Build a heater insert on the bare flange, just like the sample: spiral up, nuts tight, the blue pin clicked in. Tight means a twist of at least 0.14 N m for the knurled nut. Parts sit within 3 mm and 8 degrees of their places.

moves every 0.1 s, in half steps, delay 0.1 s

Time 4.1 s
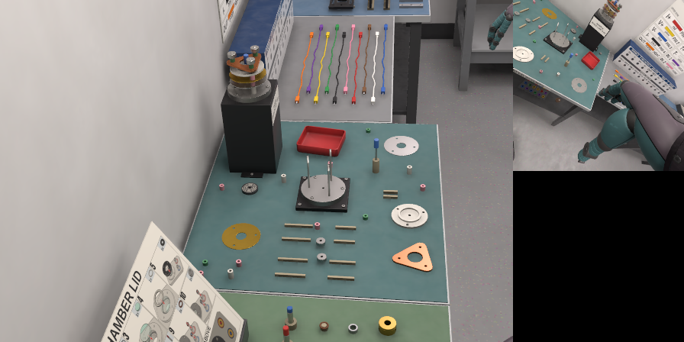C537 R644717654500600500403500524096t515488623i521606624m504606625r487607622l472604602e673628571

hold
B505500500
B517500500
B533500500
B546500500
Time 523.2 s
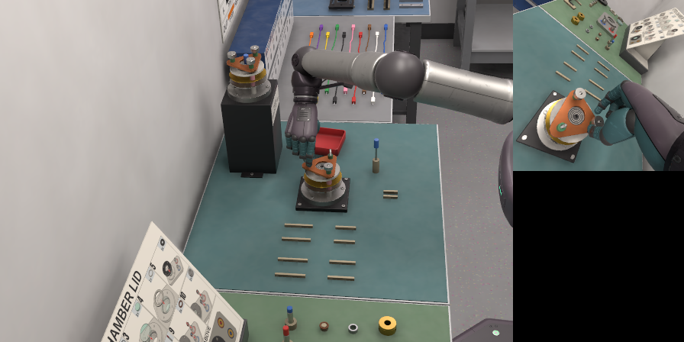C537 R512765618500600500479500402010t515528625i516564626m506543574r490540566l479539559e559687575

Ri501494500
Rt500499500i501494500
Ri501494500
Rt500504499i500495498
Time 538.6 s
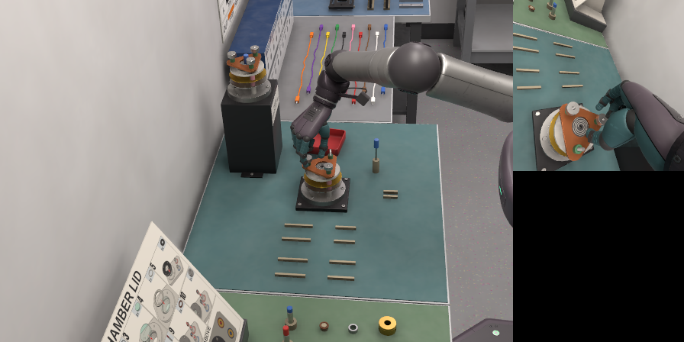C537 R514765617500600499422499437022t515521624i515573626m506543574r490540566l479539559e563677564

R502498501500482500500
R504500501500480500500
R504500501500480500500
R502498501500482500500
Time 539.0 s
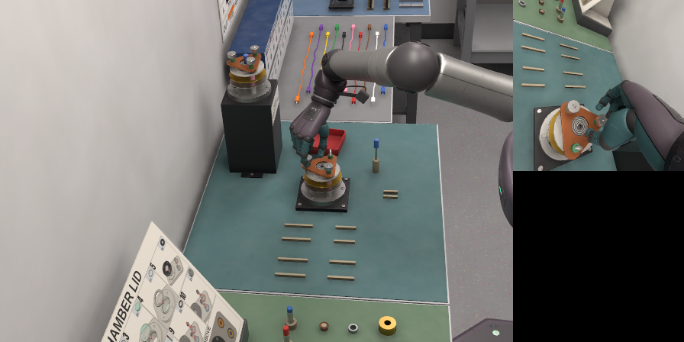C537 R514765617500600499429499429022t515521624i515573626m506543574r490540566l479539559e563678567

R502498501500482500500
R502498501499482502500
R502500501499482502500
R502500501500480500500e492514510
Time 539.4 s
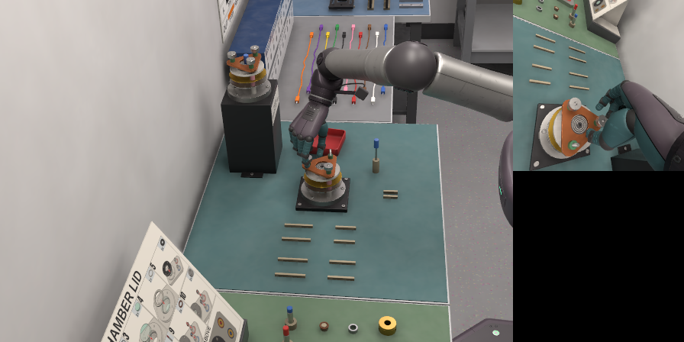C537 R514765617499600499438499422022t515521624i515573626m506543574r490540566l479539559e562678569

R502500501500480500500e493516508
R502498501500482500500
hold
R504498501500494500500
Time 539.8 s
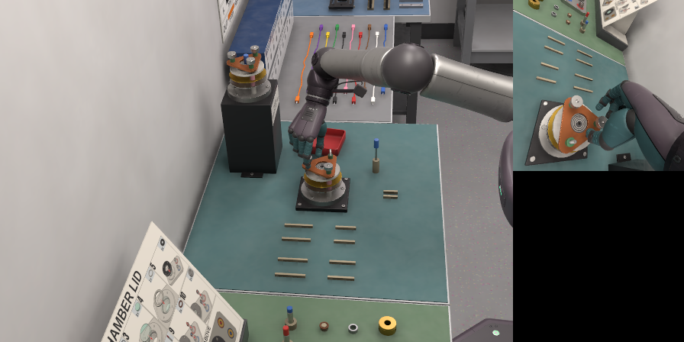C537 R514765617500600499447499415022t515521624i515573626m506543574r490540566l479539559e561680570

hold
hold
hold
R502494501t500501500i500499499
R502490501
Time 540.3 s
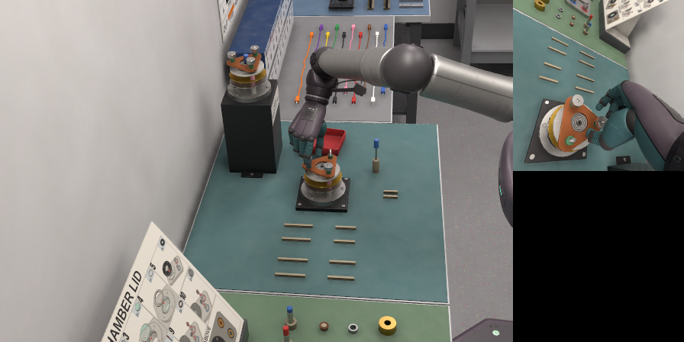C537 R514765617500600499449499414022t515521624i515573626m506543574r490540566l479539559e561680571

R502476501i500499500
R502466501
R503458510500504500500
R505458521500510500500
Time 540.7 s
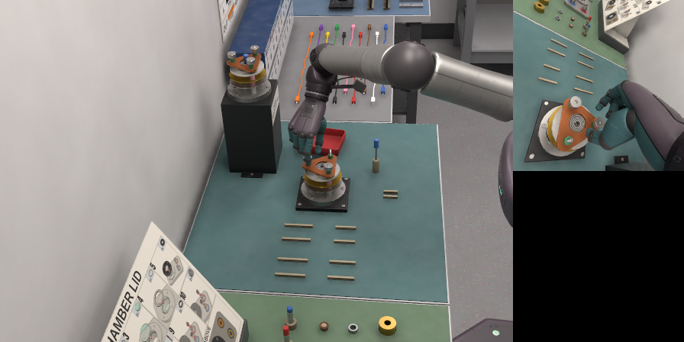C537 R514761618500600500449499414021t515522624i515572626m506543574r490540566l479539559e562677570

R508468541500522500500e503492516
R511480557500530500500e500498523
R514492571500536500500e497504531
R514498578500540500500e497504537
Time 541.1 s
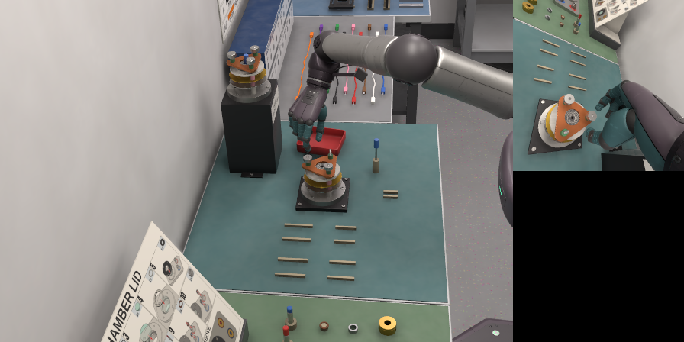C537 R515756625500600500437500422021t515522624i515572626m506543574r490540566l479539559e563676574

R515500582500542500500e497506537
R515502582500542500500e499508538
R515502580500542500500e500510536
R514502578500542500500e500510534
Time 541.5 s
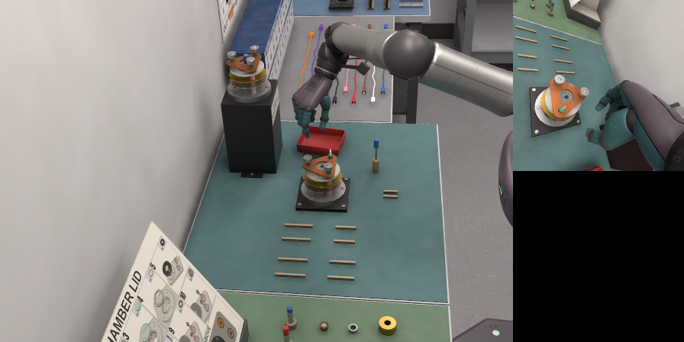C537 R518756639500600499420500440021t515522624i515572626m506543574r490540566l479539559e563677581

R515502580502542501500e498510533
R513504581502540501500e498512535
R507508586502540501500e498520542
R499512591500538500500e497528550
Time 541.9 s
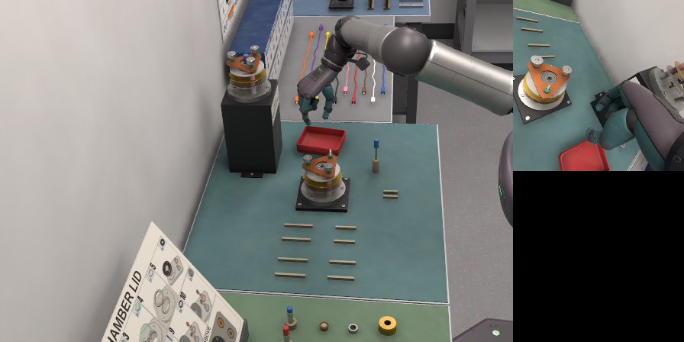C537 R520757654500600500407500462021t515522624i515572626m506543574r490540566l479539559e563679587

R490520597500536500500e496536558
R483526600500534500500e498544565
R479530603502532501500e501548568
R478530603502532501500e505552568
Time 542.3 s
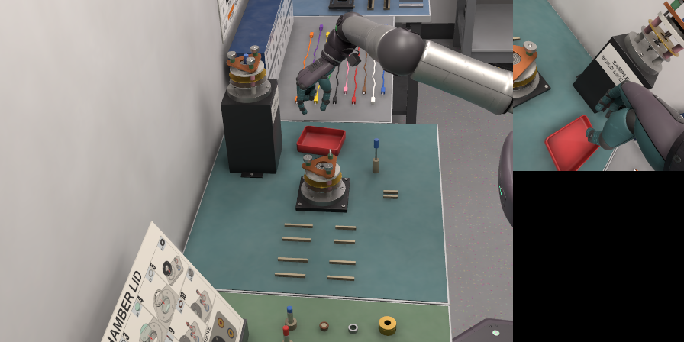C537 R517761671500600499401500484021t515522624i515572626m506543574r490540566l479539559e562687599

R474530595502530501500e506552564
R468532582502528501500e508554560
R455534560501522503500e506554549
R443536541501516503500
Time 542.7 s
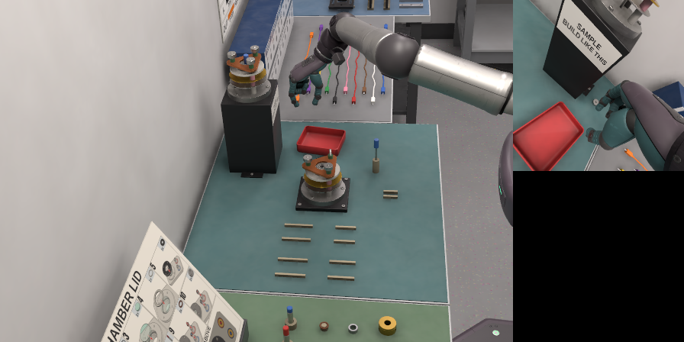C537 R512766687501600499400501502021t515522624i515572626m506543574r490540566l479539559e564696610

R432534522501512503500
R429536513502510501500
R430536506502508501500
R437538505502506501500
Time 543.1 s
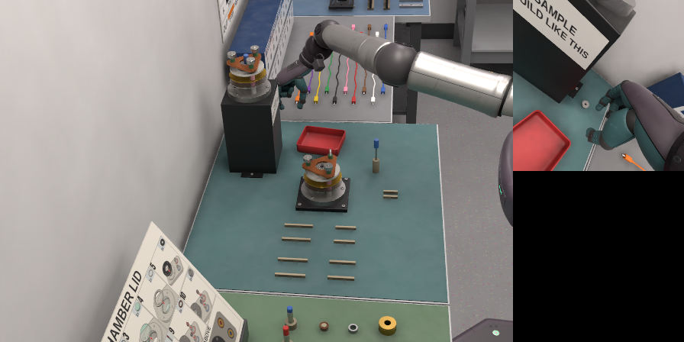C537 R500773692500600499400500510021t515522624i515572626m506543574r490540566l479539559e565705616

R446540502501504503500
R458540499501504503500
R471538498
R482534498
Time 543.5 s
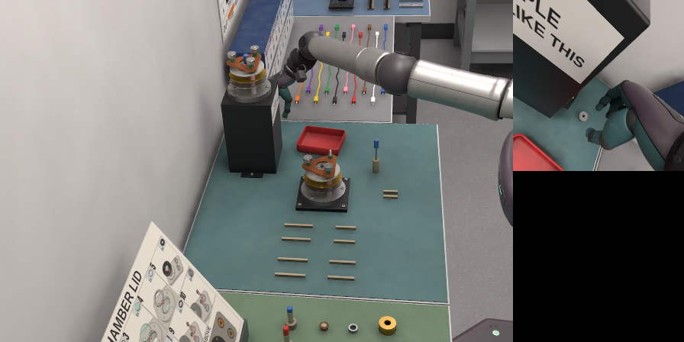C537 R491780693500600500401500513021t515522624i515572626m506543574r490540566l479539559e567714621

R491524497
R497516497
hold
hold
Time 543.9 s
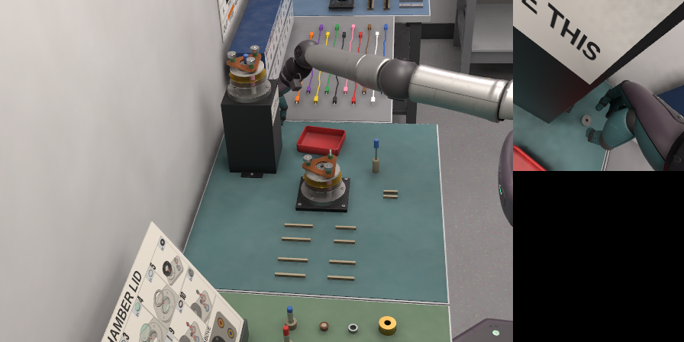C537 R489785693500600500401500513021t515522624i515572626m506543574r490540566l479539559e568717623

hold
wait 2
R501496496
R502496494
hold
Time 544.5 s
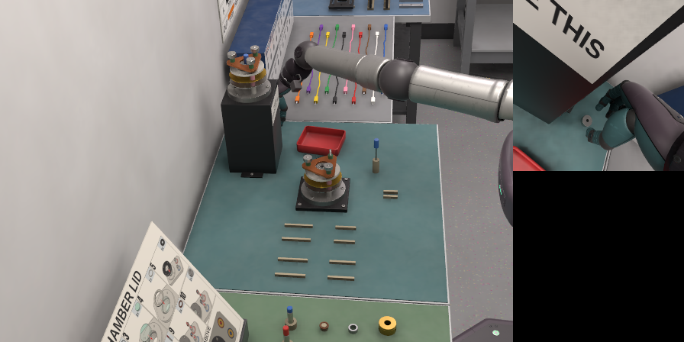C537 R489785692500600500401500513021t515522624i515572626m506543574r490540566l479539559e568717622

hold
hold
R503504499
R503512499t500501500i500498500
R503520499i500499500
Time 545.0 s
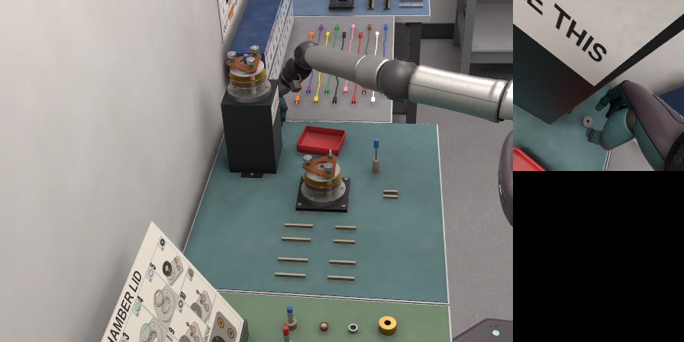C537 R488785692500600500401500513021t515522624i515572626m506543574r490540566l479539559e568717622

R503526497
R503526497
R501522496
R503514499
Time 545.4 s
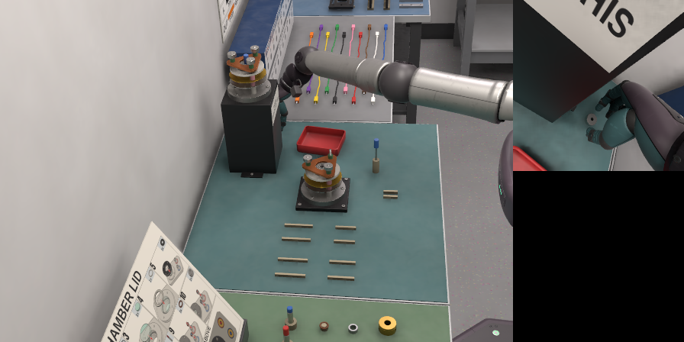C537 R489790692500600500401500513020t515523624i515571626m506543574r490540566l479539559e568720623

R503510499
R503506499
hold
hold
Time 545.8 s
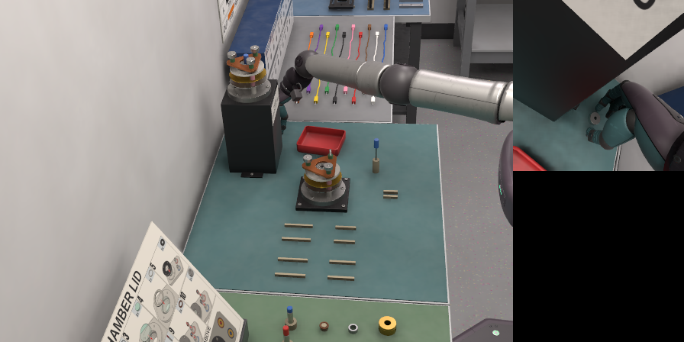C537 R489792692500600500401500513020t515523624i515571626m506543574r490540566l479539559e569721624

hold
R503498497
R503496497t500504500i500494500
hold
R501496496t500504500i500494500
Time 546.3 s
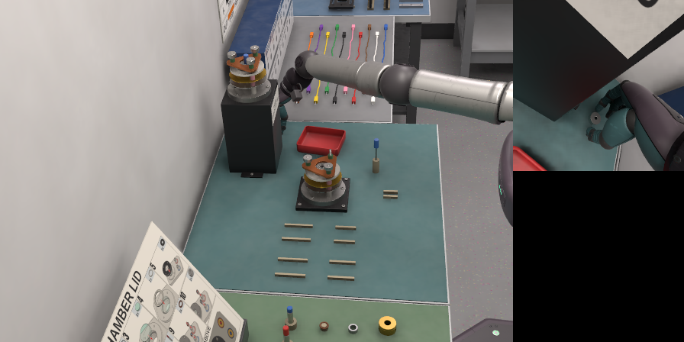C537 R489792692499600500401500513015t515525624i515567626m506543574r490540566l479539559e568720623

Rt500504500i500494500
Ri500494500
Rt499504500i500494500
Rt499504500i500497499
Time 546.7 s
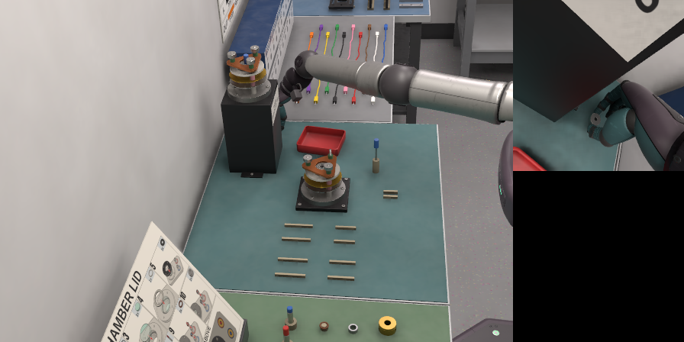C537 R488792692500600500401500513009t515528624i515562626m506543574r490540566l479539559e568720623

Rt500503499i501495498r500500499
Rt501507498i502491497m500500498r500500497l500500498
Rt501511496i502488496m500500497l501500497
Rm500500497r500500497
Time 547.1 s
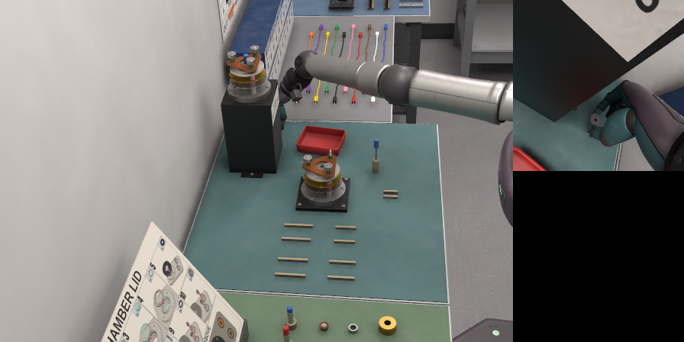C537 R488792692500600500401500513007t515529624i516560625m506543572r490540564l479539558e568720623

Rt501512497m500500497r500500497l501501497
Rm500500497r500500497
Rm500500497r500500497l500500498
Rm500500497r500500497l500500498
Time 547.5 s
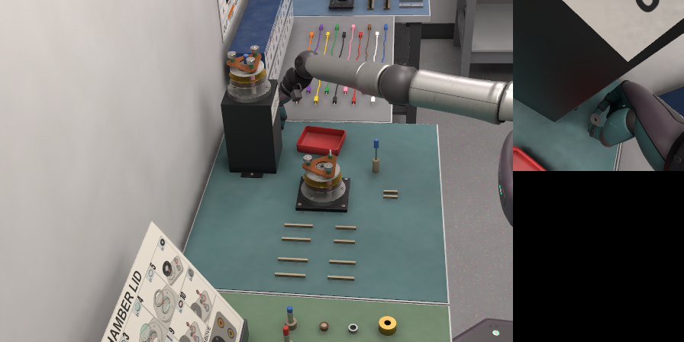C537 R488792692500600500401500513007t515529624i516560625m507544569r490540561l479540555e568720623

hold
Rm500500497r500501497l500501498
R503496499
R503492499m500500497l500501498
R503484499r499501499
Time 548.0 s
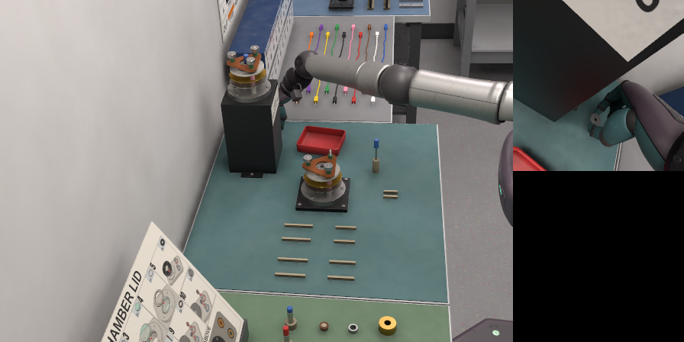C537 R488792692500600500401500513007t515529624i516560625m507544565r491541557l479541552e568720623

R503478497e494496494
R505468498m500501498r499501499l500501499
R508458496500498500500
R519446501
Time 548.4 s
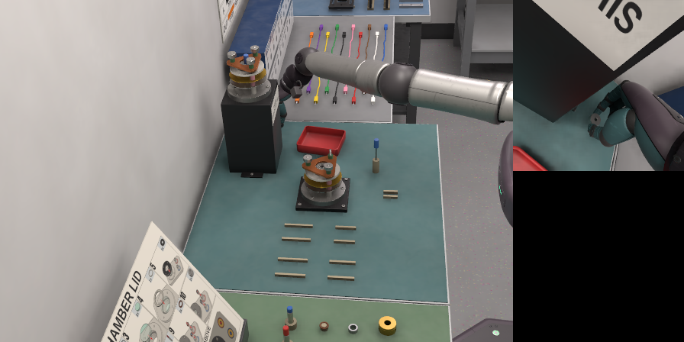C537 R489788692500600500401500513007t515530624i516560625m507544563r490542556l478542551e567718621

R533442502500496500500
R549438501500496500500
R561438497500494500500
R572442490501492498500e488440464
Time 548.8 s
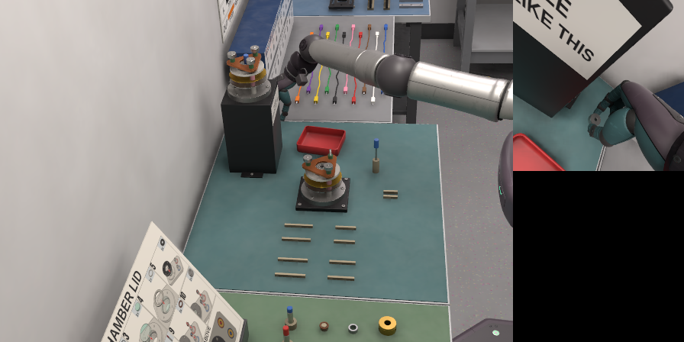C537 R495778692499600500401499511008t515530624i516560625m507545562r490542556l478542550e565707617

R578446484499490497500e490442464
R577448475499488497500e492444463
R572452467498486499500e496444464
R559460449500482500500
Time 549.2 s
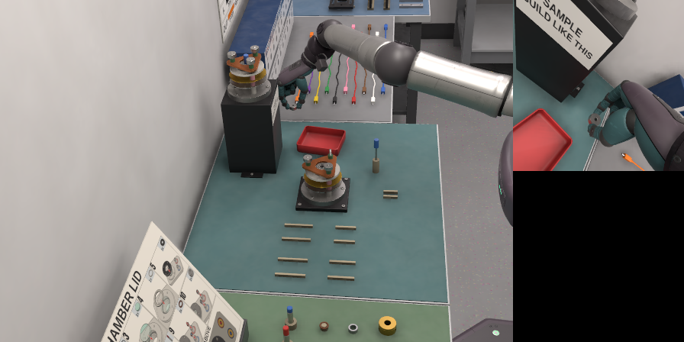C537 R508768689500600500400500505008t515530624i516560625m507545562r490542556l478542550e563696610

R546466432500480500500
R536468418501478498500
R530472411499478497500e494456436
R527472408499476497500e494460434
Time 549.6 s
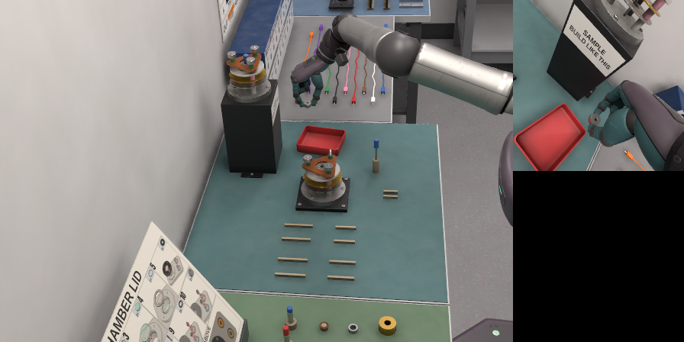C537 R516762678499600500400499493008t515530624i516560625m507545562r490542556l478542550e562687599

R525474407498476499500e498462435
R525474407498476499500t502511497r500501500e502460437
R525476409500478500500e506462436
R524480411501480498500e507464434
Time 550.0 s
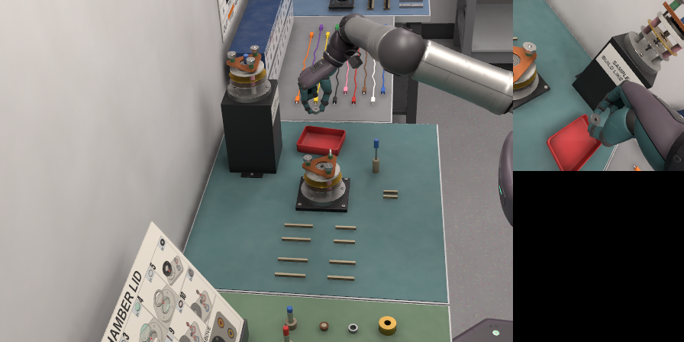C537 R520758661499600500402499479008t516529624i516560625m507545562r490542556l478542550e563679587

R522484410501482498500e509468435
R519488413499486497500e511470436
R514492414498490499500e513474436
R511498417498494499500e513476436
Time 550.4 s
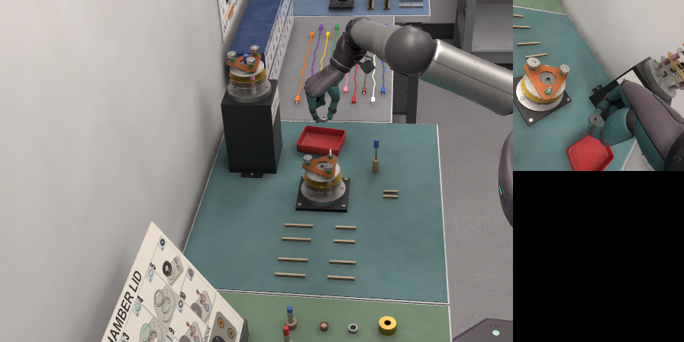C537 R524755646500600500405500469008t516529624i516560625m507545562r490543556l478542550e565673575

R509502416498494499500e513478436
R505506421e513484441
R502510430e511490447
R502514448500498500500
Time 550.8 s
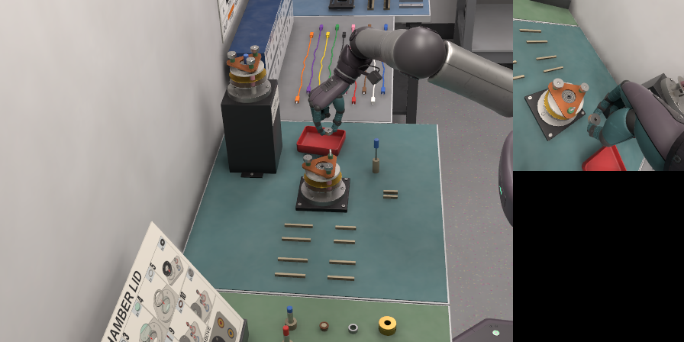C537 R525756631500600500406500466008t516529624i516560625m507545562r490543556l478542550e567670564

R505516463
R505512481
R504508489
hold
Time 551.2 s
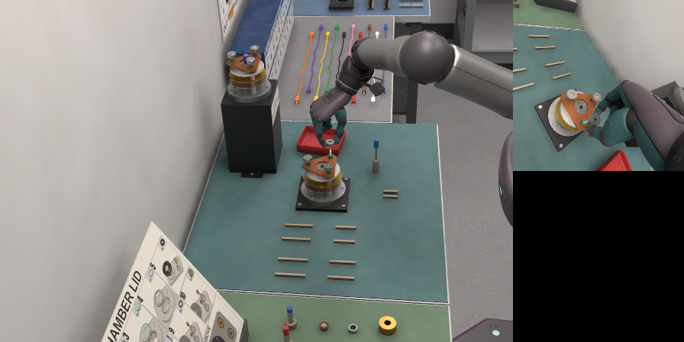C537 R525759625500600500406500465008t516529624i516560625m507545562r490543556l478542550e568670561

hold
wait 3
R503498503
R502500505
hold
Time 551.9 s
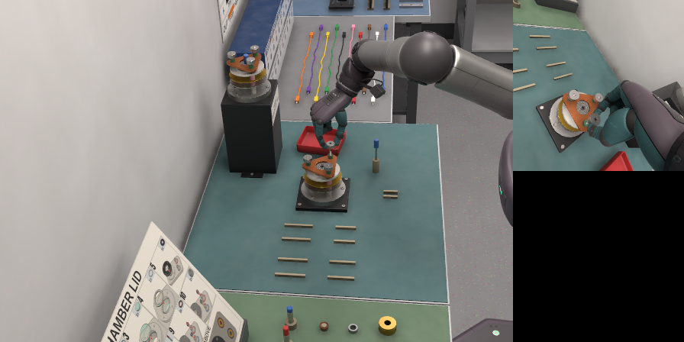C537 R525759624500600500406500465008t516529624i516560625m507545562r490543556l478542550e568670561

hold
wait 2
R502500501
R502502501
R503504499
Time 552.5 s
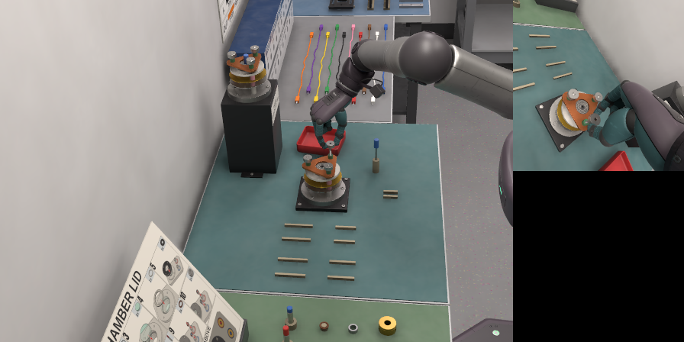C537 R525760625500600500406500465008t516529624i516560625m507545562r490543556l478542550e567670561

R502504501
R502504501
hold
R502502501
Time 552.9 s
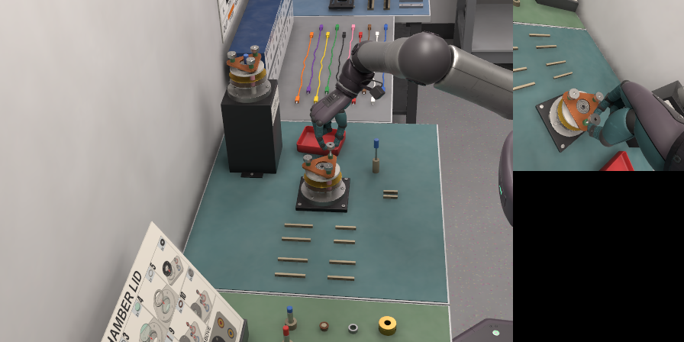C537 R525760625500600500406500465008t516529624i516560625m507545562r490543556l478542550e567670561

R502502501
Rt500512497
R502502501
R503504499
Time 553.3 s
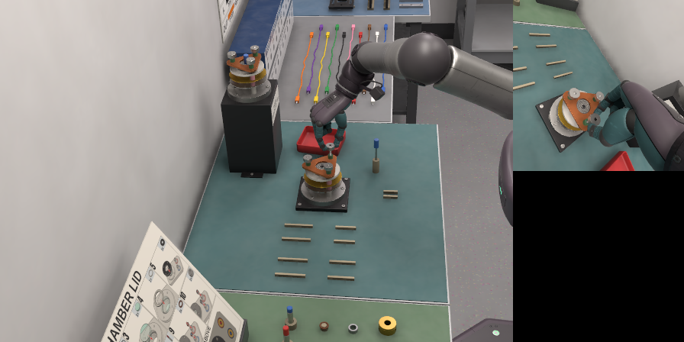C537 R525761625500600500406500465008t516530624i516560625m507545562r490543556l478542550e567671561

hold
R504504501
R504504501
R504506501
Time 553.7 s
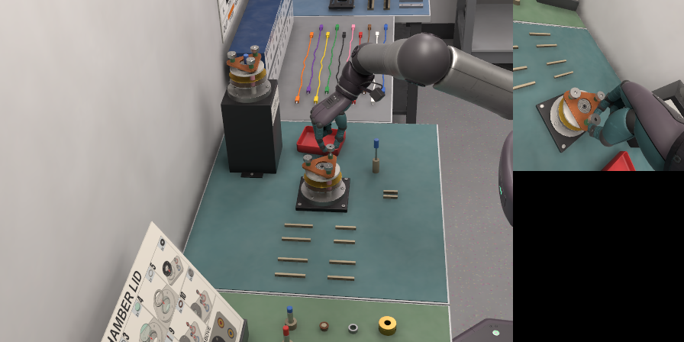C537 R525762625500600500406500465008t516530624i516560625m507545562r490543556l478542550e567671562

R502508501
R502508501
R502506501
R502504501
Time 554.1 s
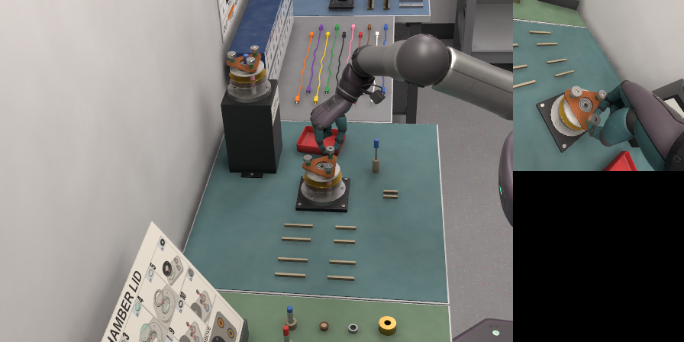C537 R525764625500600500406500465007t516530624i516560625m507545562r490543556l478542550e566672562

hold
R504502501
R504502501
hold
R502504501
R502498501
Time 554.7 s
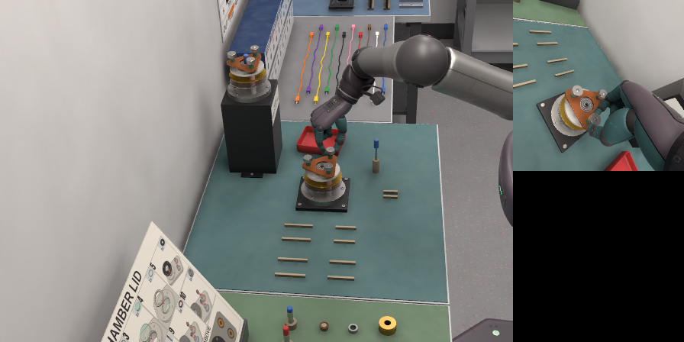C537 R525764625500600500406500465007t516530624i516560625m507545562r490543556l478542550e566672562

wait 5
Rt501506498i501494498m500500501r500500501l500500501
Rt500497500i500503500m500500502r500499502
Rt499495500i501505500m500500503l500499502
Rt495497500i505503500r500499502
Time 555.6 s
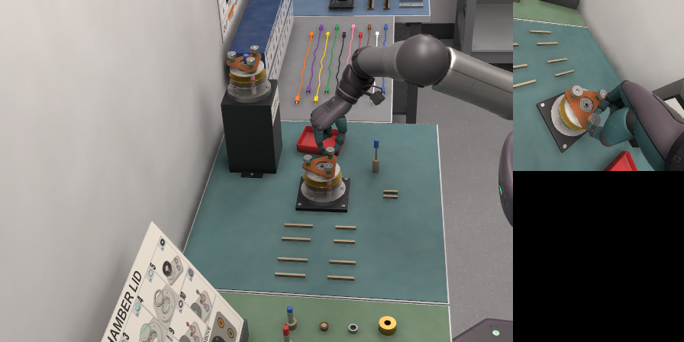C537 R525764625500600500406500465010t516528624i516562625m507545564r490542557l478542551e566672562

Rt490501500i510499500m500500502r500500502l501499502
Rt487505500i512495500m500499502r500500502
Rt490507500i509493500r500500502
Rt497508500i503493499m500500502l500500501
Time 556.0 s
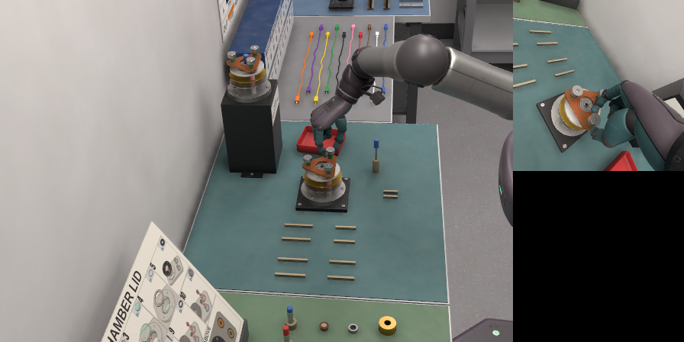C537 R525764625500600500406500465008t504529624i527561625m507544566r490542560l478541554e566672562

Rt504509499i497491498
Rt508510499i494490497r500500501
Rt508506499i495493498
Rt508505500l501500501
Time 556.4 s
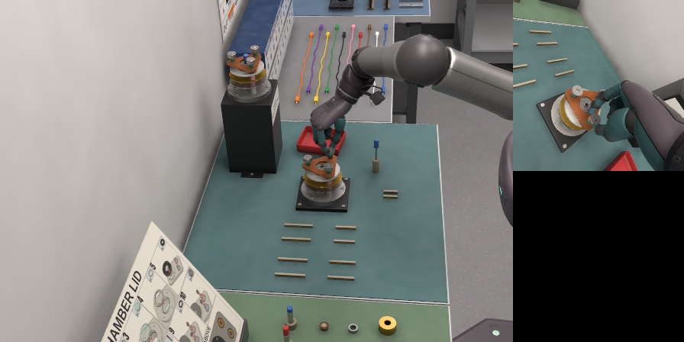C537 R525764625500600500406500465000t504535624i527555625m507544568r490541561l478541554e566672562

Rt509505499i496494498m500500501
Rt509506498i495494497
R504500501t510506498i494494497
Rt510507498i494493497
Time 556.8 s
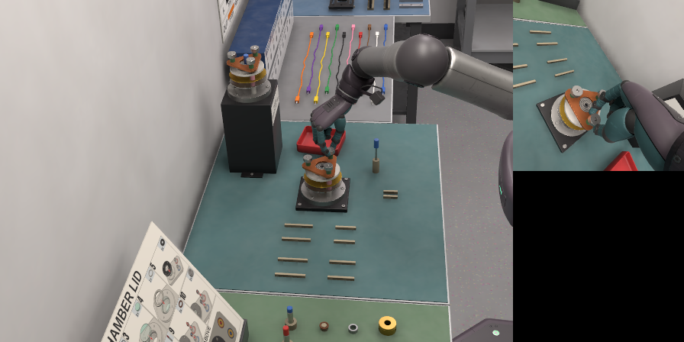C537 R525764625500600500406500465003t506533624i524558625m507544569r490542561l479541555e566672562

Rt511508498i495492497r500500501
Rt510509497i496491497
hold
Rt504500500i498500500
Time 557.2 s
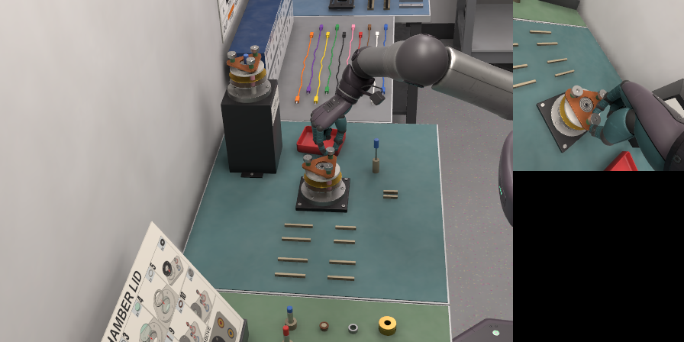C537 R525764625500600500406500465007t514530624i516561626m507544569r490542562l479541555e566672562

Rt502497500i499503500
Rt502496500i500504500
Rt498497499i502503499
Rt491499500i508500500
